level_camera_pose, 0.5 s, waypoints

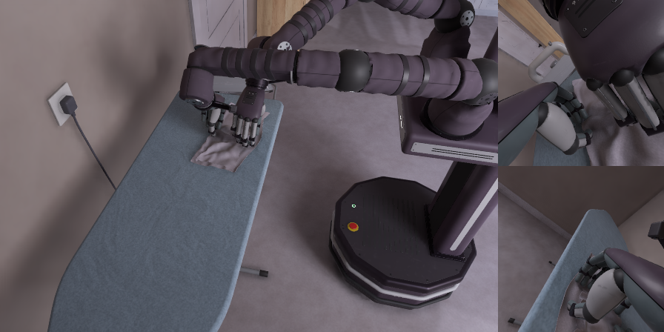R 9 728 848, -3 100 1, -31 0 -95, 36, tips 15 16 140, 21 67 140, 4 67 140, -13 68 136, -28 71 121. L -110 728 886, -8 100 3, -23 1 -97, 20, tips 15 -26 138, 21 -61 139, 4 -61 140, -13 -57 136, -28 -59 121. Camera 1622, -1 71 71, 100 1 0
R502682462497600501469500405036t500500500i500500500m500500500r500500500l500500500 L472682471492600503477501403020t500500500i500500500m500500500r500500500l500500500

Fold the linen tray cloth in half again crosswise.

R502683462497600501469500405009t501519496i500490497m500494498r500495500l500494500 L472683471492600503477501403024t500504501i500498501r500499500l500499500
